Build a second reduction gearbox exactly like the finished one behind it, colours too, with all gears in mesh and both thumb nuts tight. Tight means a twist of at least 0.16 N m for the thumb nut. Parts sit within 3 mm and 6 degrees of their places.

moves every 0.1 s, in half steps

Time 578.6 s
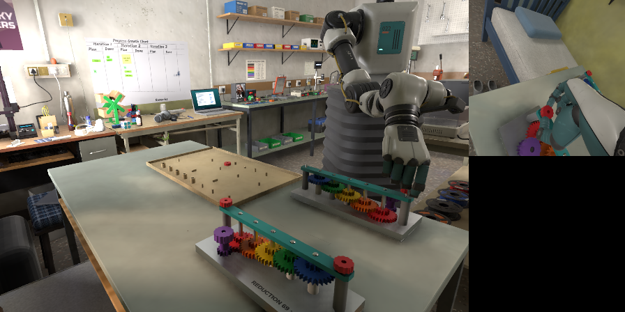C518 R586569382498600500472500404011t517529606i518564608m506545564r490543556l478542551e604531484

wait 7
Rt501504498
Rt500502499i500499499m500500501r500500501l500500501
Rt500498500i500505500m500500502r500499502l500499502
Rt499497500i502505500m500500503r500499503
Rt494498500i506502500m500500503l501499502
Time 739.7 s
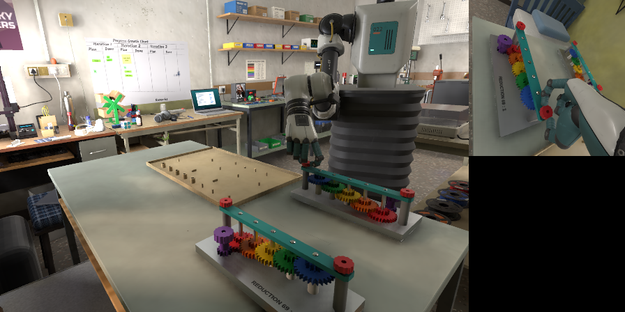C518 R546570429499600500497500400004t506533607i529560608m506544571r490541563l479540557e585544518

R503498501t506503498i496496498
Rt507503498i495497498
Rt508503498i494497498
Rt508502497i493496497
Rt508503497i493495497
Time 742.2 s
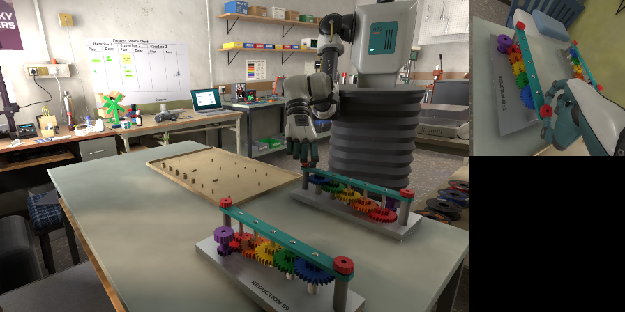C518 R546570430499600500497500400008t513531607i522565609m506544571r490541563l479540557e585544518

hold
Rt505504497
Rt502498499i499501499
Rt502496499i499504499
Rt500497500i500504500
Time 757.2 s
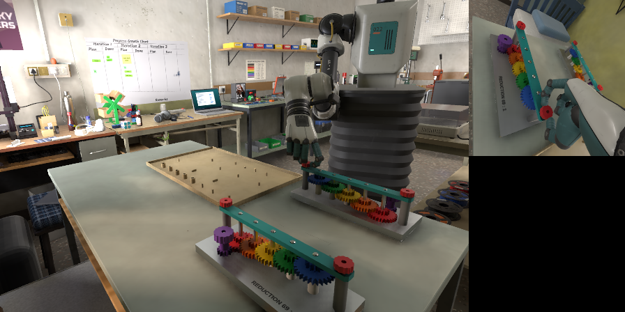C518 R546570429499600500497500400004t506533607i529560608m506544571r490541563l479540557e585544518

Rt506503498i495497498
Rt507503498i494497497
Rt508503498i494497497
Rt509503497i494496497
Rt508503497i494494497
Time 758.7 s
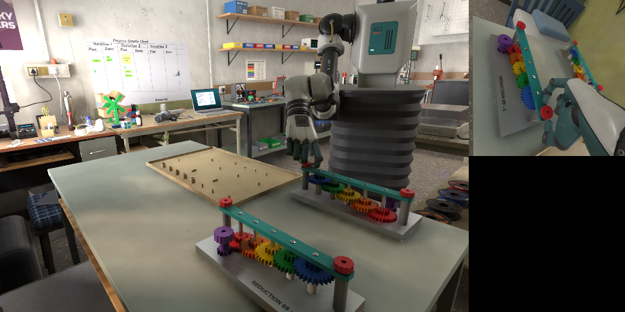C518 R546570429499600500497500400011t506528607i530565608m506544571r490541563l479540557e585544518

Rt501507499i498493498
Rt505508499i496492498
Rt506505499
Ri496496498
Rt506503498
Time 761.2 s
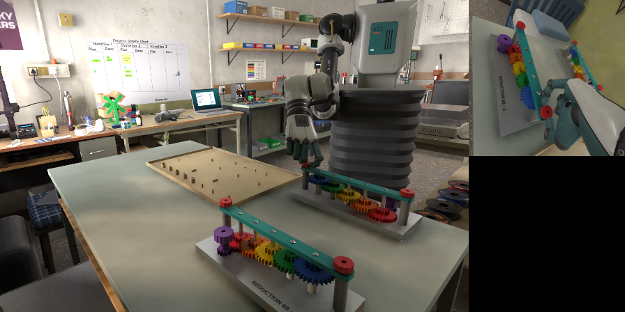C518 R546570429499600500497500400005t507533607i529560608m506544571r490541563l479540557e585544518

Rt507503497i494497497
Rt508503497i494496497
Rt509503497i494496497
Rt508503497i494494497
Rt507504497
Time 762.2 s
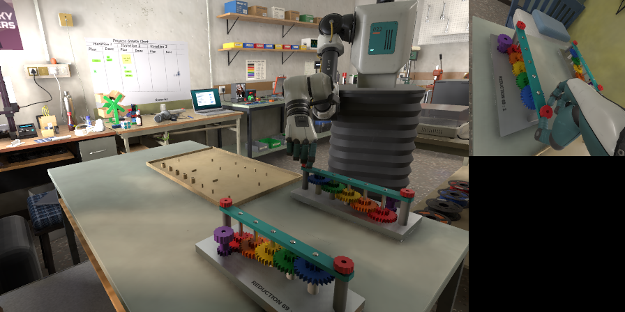C518 R546570429499600500497500400014t519527607i517568608m506544571r490541563l479540557e585544518

Rt488501500i510499500
Rt486503500i513496500
Rt489504500i508495500
Rt496505499i502494499
Rt502507499i497492498
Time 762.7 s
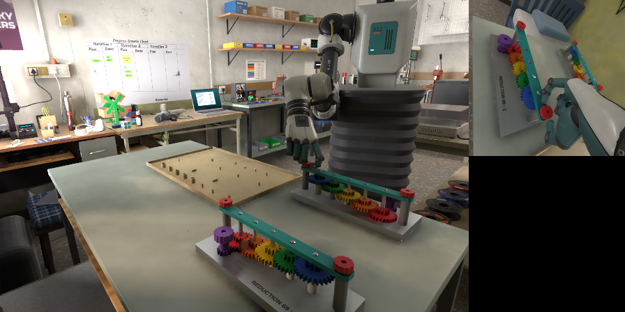C518 R546570429499600500497500400008t504530607i530563608m506544571r490541563l479540557e585544518

Rt505508499i496492498
Rt506505499
Ri496496498
Rt506503498
Rt507503498i495497497
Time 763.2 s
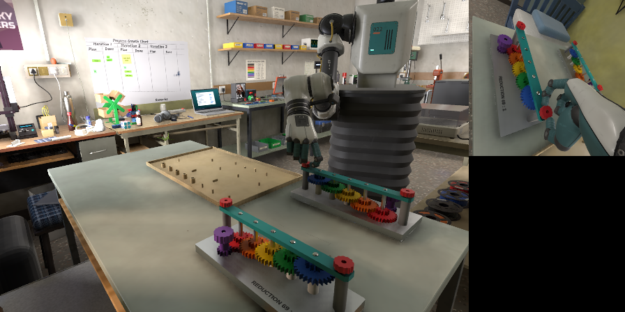C518 R546570429499600500497500400005t507533607i528561609m506544571r490541563l479540557e585544518

Rt508502498i494496497
Rt509502498i493496497
Rt509503498i494495497
Rt508503497i496494497
hold
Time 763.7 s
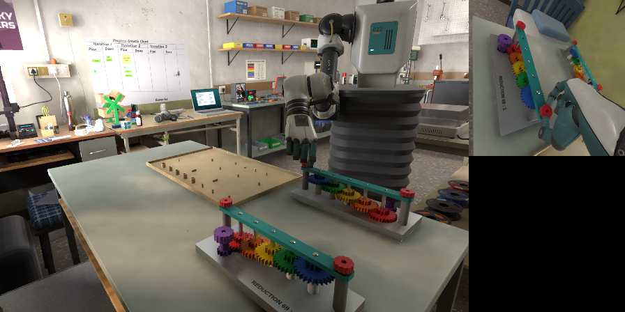C518 R546570430499600500497500400009t516531607i519565609m506544571r490541563l479540557e585544518

Rt503498499i499500499
R504498500t502497500i499503500
Rt501496500i499504500
Rt497498500i502503500
Rt491500500i508500500
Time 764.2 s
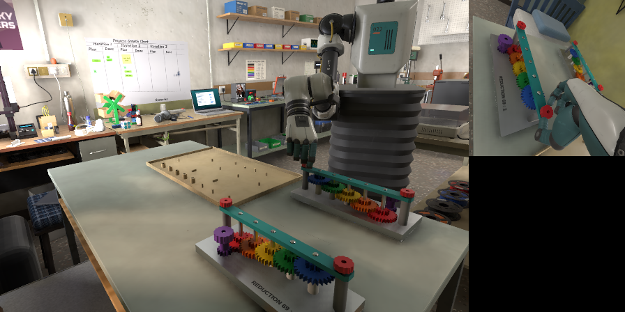C518 R546570429499600500497500400015t518526607i518568608m506544571r490541563l479540557e586544518

Rt486502500i512496500
Rt487503500i511495500
Rt493504500i505494499
Rt501507499i500493498
Rt505508499i496492498
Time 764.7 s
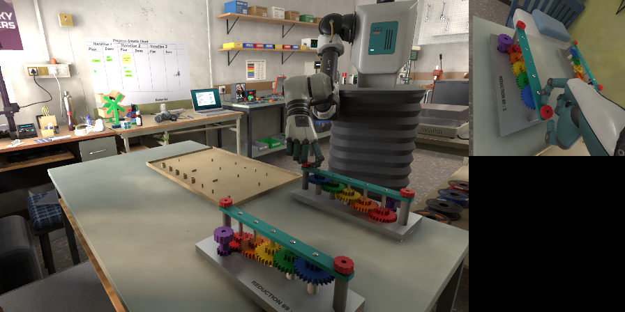C518 R546570429499600500497500400007t504531607i530561608m506544571r490541563l479540557e585544518

Rt506506499i496494498
Rt505504499
Rt506503499i496496498
Rt507503498i495496497
Rt508503498i494497497
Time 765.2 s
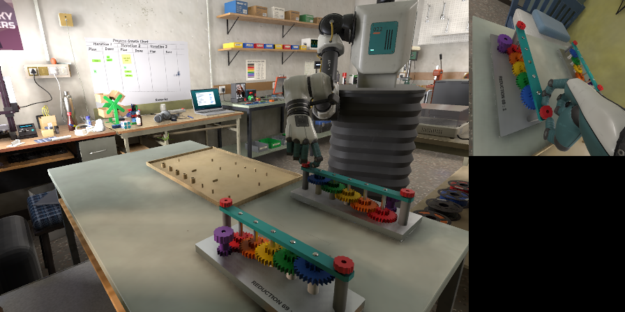C518 R546570429499600500497500400006t508532607i528562609m506544571r490541563l479540557e585544518

Rt508503497i493496497
Rt508503497i493495497
Rt507503497i494494497
Rt506504497
Rt503498499i499499499
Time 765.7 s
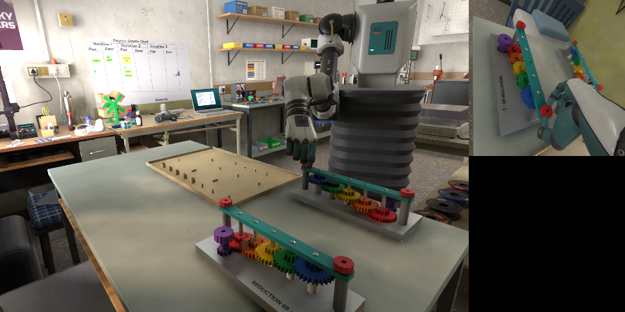C518 R546570430499600500497500400009t517530607i517565608m506544571r490541563l479540557e585544518

Rt502497500i500502500
Rt502496500i500504500
Rt499498500i501503500
Rt493499500i506501500
Rt487501500i511498500
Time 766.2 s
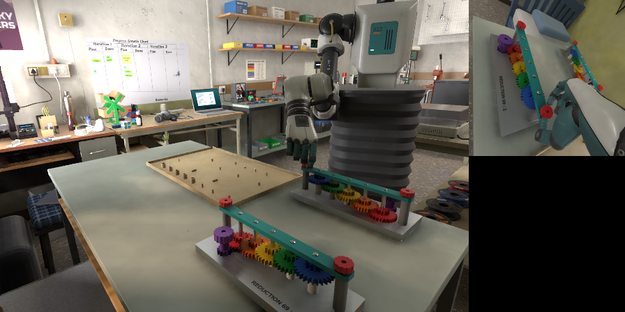C518 R546570429499600500497500400015t517526607i519568608m506544571r490541563l479540557e585544518

Rt486503500i512495500
Rt491504500
Rt498506500i501494499
Rt504508499i497493498
Rt505508499i495492498
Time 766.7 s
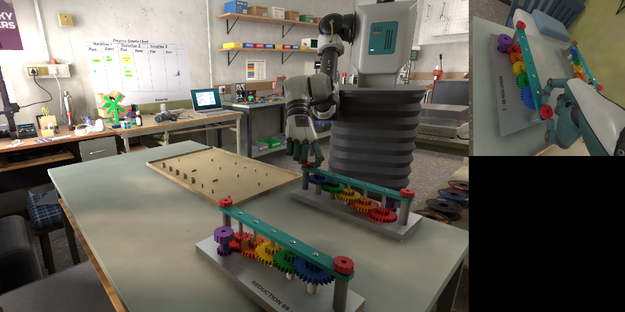C518 R546570429499600500497500400005t505533607i530561608m506544571r490541563l479540557e585544518

Rt505505499i496495498
Rt505503498
Rt506503498i495496498
Rt507503498i495496497
Rt508503498i494496497
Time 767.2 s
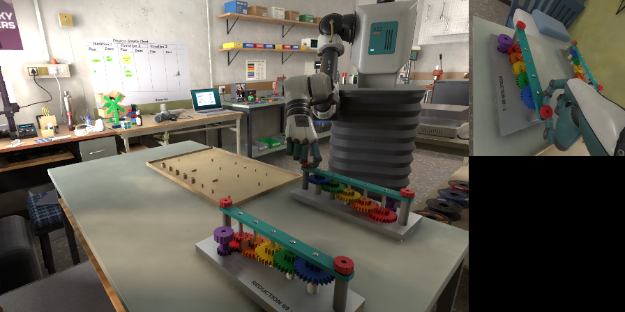C518 R546570430499600500497500400006t509532607i526562609m506544571r490541563l479540557e585544518

Rt509503497i494495497
Rt508503497i494494497
Rt508503497
Ri498493497
Rt503498499i499500499
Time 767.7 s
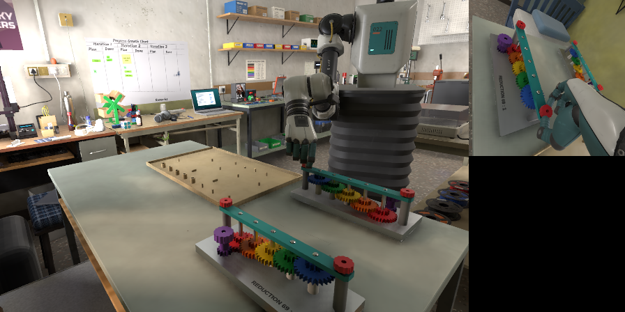C518 R546570430499600500497500400010t518530607i518565608m506544571r490541563l479540557e585544518

Rt502497500i499504500
Rt501497500
Rt496498500i504502500
Rt490500500i510499500
Rt486502500i513496500
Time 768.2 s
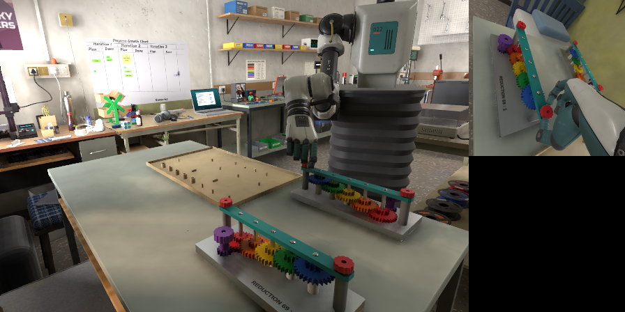C518 R546570429499600500497500400015t515526607i522568608m506544571r490541563l479540557e585544518

Rt488504500i509495500
Rt495505499i504494499
Rt501507499i498493498
Rt505508499i496492498
Rt505505499i496494498
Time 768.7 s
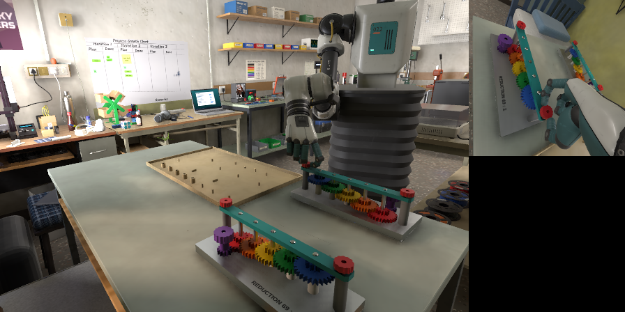C518 R546570429499600500497500400004t506533606i529560608m506544571r490541563l479540557e585544518

Rt505504499
Rt505503499i496496498
Rt506503499
Ri495496497
Rt506503498i495496497
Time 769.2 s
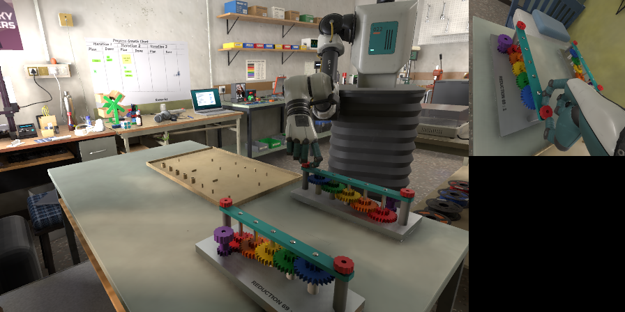C518 R546570430499600500497500400005t508533607i528562609m506544571r490541563l479540557e585544518

Rt506503498
Rt506503498i496495497
Rt506503498
Rt502497499i498500499
Rt501497499i500502499
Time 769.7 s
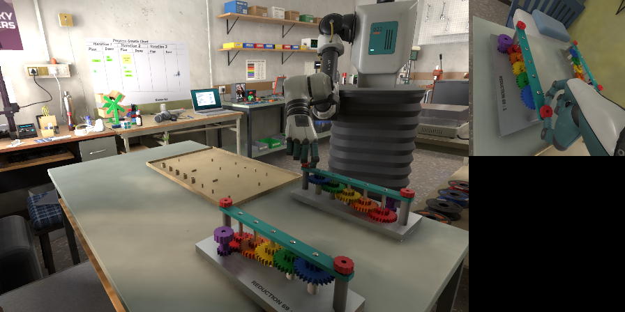C518 R546570430499600500497500400008t511531607i523564609m506544571r490541563l479540557e585544518

Rt500496499i501504499
Rt498498500i502502500
Rt496499500i505500500
Rt493501501i506497500
Rt493502500i506497500
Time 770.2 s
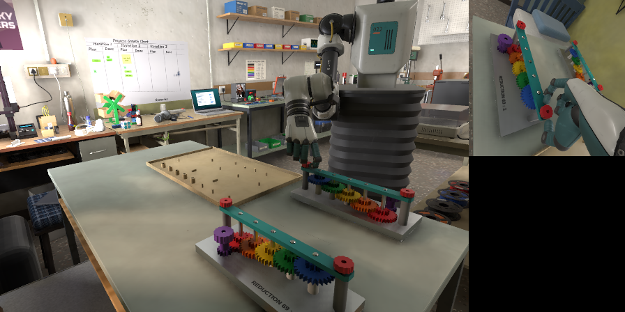C518 R546570430499600500497500400012t508528606i528566608m506544571r490541563l479540557e585544518

Rt496504500i502496500
Rt501506499i499495499
Rt505508499i496493498
Rt506507499i496493498
Rt505504499
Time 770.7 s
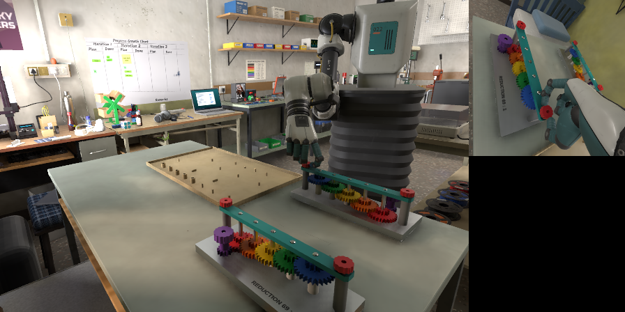C518 R546570429499600500497500400004t506534607i529560608m506544571r490541563l479540557e585544518

hold
hold
Ri496495498
Rt505503499
hold
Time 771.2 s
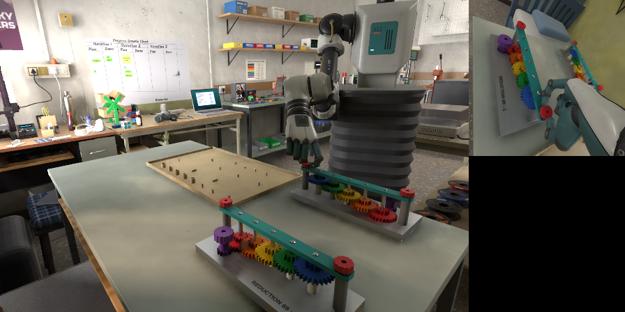C518 R546570429499600500497500400004t506533607i528561609m506544571r490541563l479540557e585544518

Ri496495497
Rt505503498
Ri497495497
Rt500497500i500501499
Rt499496500i502503499
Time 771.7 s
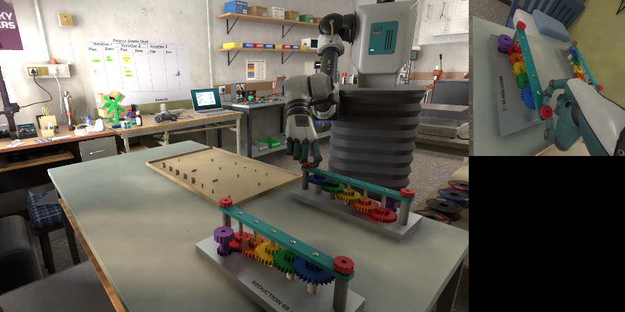C518 R546570430499600500497500400006t507533607i527562609m506544571r490541563l479540557e585544518

hold
Rt498498500i503501500
Rt498500500i503499500
Rt497500500
Rt498502500i500498500
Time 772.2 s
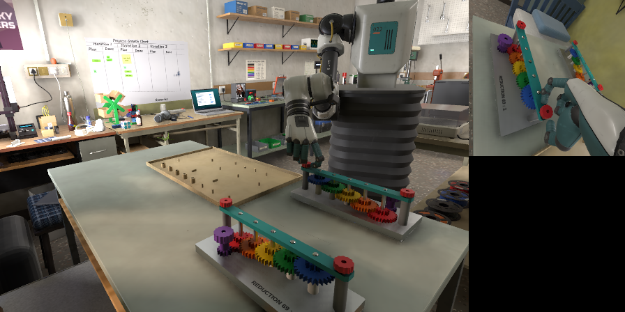C518 R546570430499600500497500400010t504529607i531564608m506544571r490541563l479540557e585544518

Rt501504499i499497499
Rt504506499i496494499
Rt506507498i496493498
Rt505505499i496495498
hold
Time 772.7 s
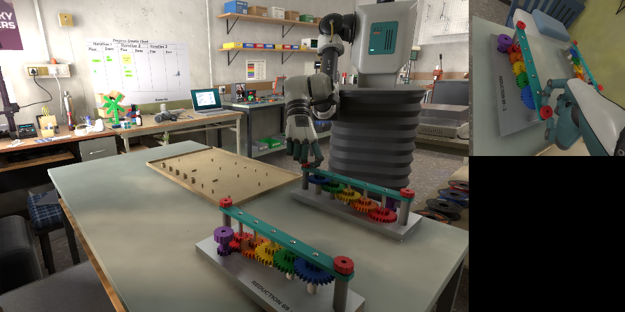C518 R546570429499600500497500400004t506533606i529560608m506544571r490541563l479540557e585544518

R503496501
Ri497495498
Rt505503499
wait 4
Rt503503499i497496498
Rt500499499i499500498
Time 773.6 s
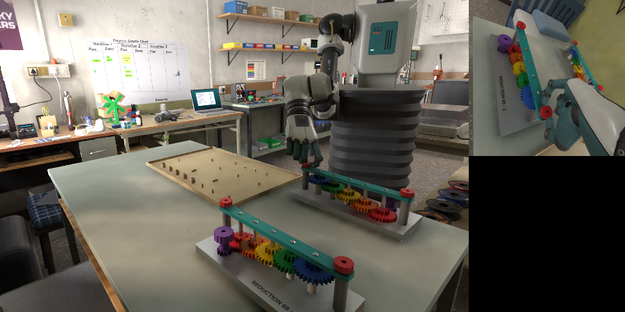C518 R546570429499600500497500400004t506533607i528561609m506544571r490541563l479540557e585544518

Rt499496500i502503499
Rt499496500i502504500
Rt503496500i499505500
Rt507497500i493505500
Rt511497500i490504500
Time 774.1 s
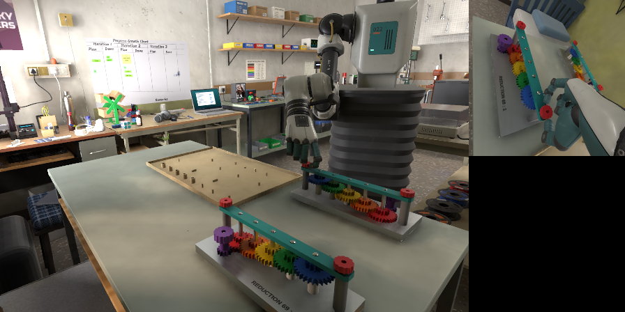C518 R546570429499600500497500400013t511528606i525567608m506544571r490541563l479540557e585544518

Rt501500500i499500500
Rt499500500i500500501m500500501
Rt503498500i496501500m500499503r500500502l500500502
hold
Rt505505500i495495499r500500502l500499502
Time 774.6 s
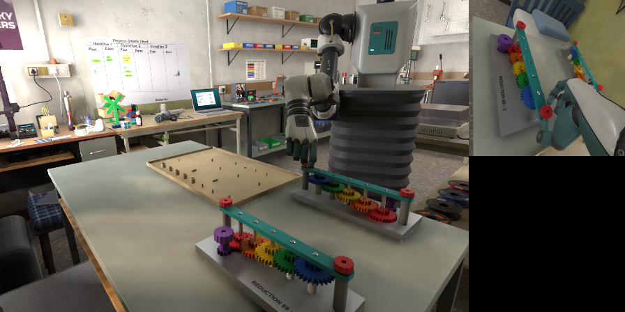C518 R546570429499600500497500400016t516525607i519569608m506543574r490541565l479540559e585544518

Rt502505500
hold
Rt500499499i500499499
Rt500501498i500497498m500500498r500500499l500500499
Rt500503498i501496498m500500497r500500497l501500497
Rm500500497
Rt501504499i501496499m500500497r500500497l501501497
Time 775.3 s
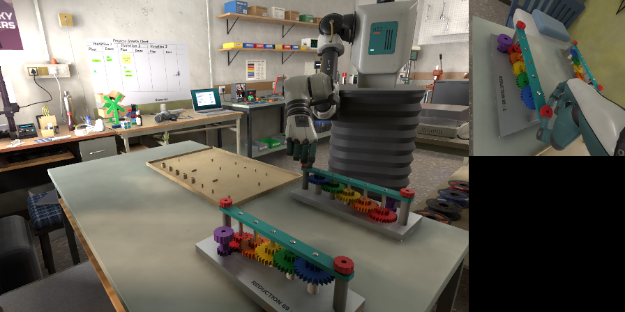C518 R546570429499600500497500400010t517529606i518565607m506543571r490540563l479539557e585544518

Rm500500497r500500497l501501498
Rm500500497l500500498
Ri500495499m500500497r500500497l500500498
hold
Rt500503499m500500497r500501497l500501498
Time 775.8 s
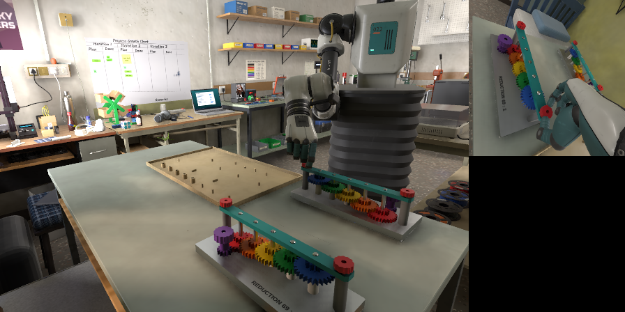C518 R546570429499600500497500400010t517529606i518564608m506543567r490540559l479540553e585544518

hold
hold
Ri501495498m500501498r500501499l500501499
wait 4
Rt500504499i500496499m500500501r500500501l500500501
Rt500499500i500503500m500500502r500500502
Rt500497500i500505500m500500503r500499502l500499502
Rt497498500i504504500r500499502
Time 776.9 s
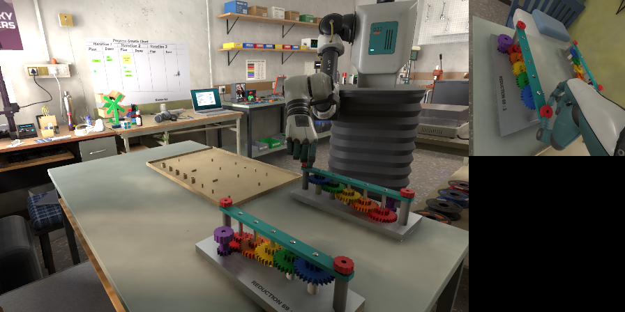C518 R546570430499600500497500400014t517527606i518568608m506544566r490541559l478541553e585544518

Rt492500500i509501500m500500502r500499502l501499502
Rt488502500i512497500m500500502r500500502
Rt488503500i510495500r500500502l501500502
Rt494504500i504494500m500500502
Rt501506499i499493499r500500501l500500501
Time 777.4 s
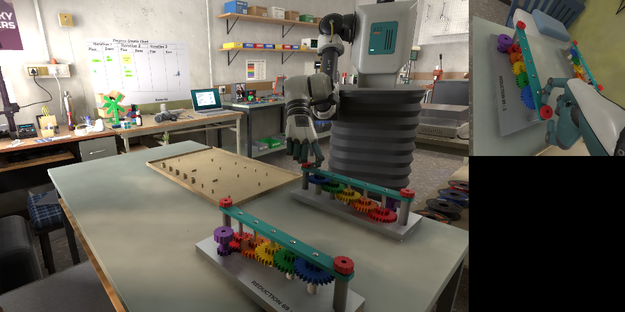C518 R546570429499600500497500400008t503531606i531563608m506544569r490541562l479540556e585544518

Rt505508499i496492498r500500501
Rt506506499i496494498m500500501
Ri496496498l500500501
Rt506503499
Rt507503498i495497497
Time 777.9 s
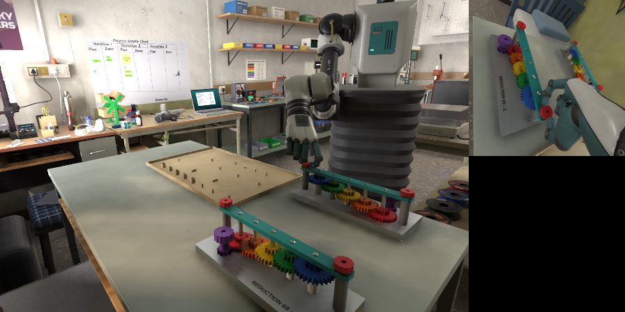C518 R546570429499600500497500400004t506533607i528561608m506544570r490541563l479540557e585544518

Rt508502498i494497497r500500501
Rt509502498i493497498
Rt510502497i494495497
Rt509503497i495494497
Rt508503497m500500501
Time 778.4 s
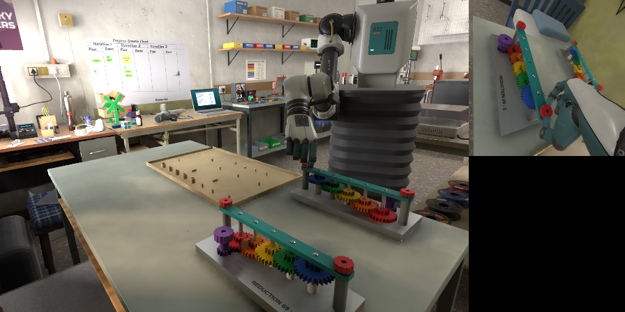C518 R546570430499600500497500400008t514531607i519565609m506544570r490541563l479540557e585544518

Rt505498499i498499499
Rt505497500i499502500
Rt504496500i499504500
Rt500497500i500503500
Rt494499500i506501500
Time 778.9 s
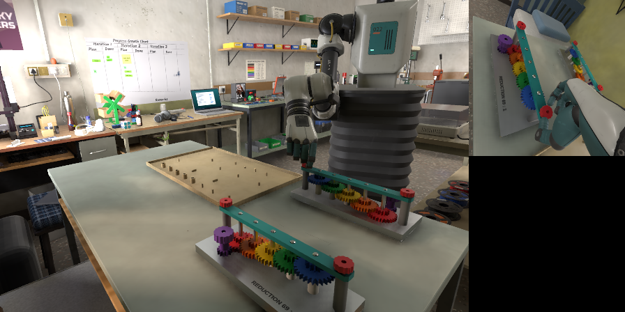C518 R546570429499600500497500400015t518527606i517568609m506544571r490541563l479540557e585544518

Rt487501500i511498500
Rt486503500i513495499
Rt491504500i508495499
Rt498506500i502494499
Rt504508499i497493499
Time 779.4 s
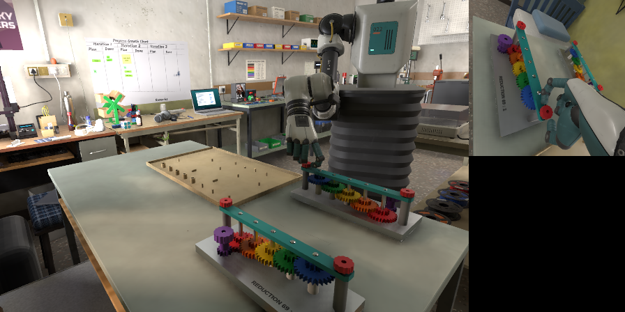C518 R546570429499600500497500400006t504532606i530562608m506544571r490541563l479540557e585544518

Rt505508498i495492498
Rt505505499i496495499
Rt505503499i496496498
Rt506503499i495497498
Rt508502498i495497497
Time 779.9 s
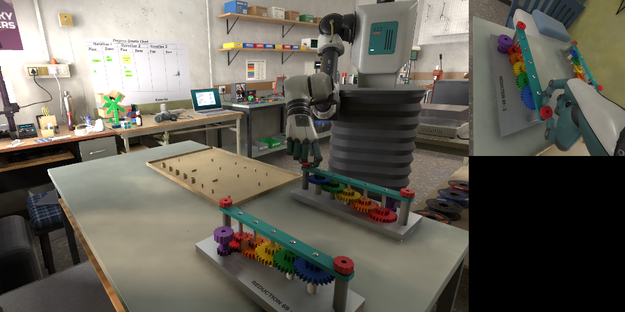C518 R546570429499600500497500400005t506533607i527562609m506544571r490541563l479540557e585544518

Rt509502498i494497497
Rt510502498i494496497
Rt511502497i494495497
Rt510502498
Rt510503498i498495498
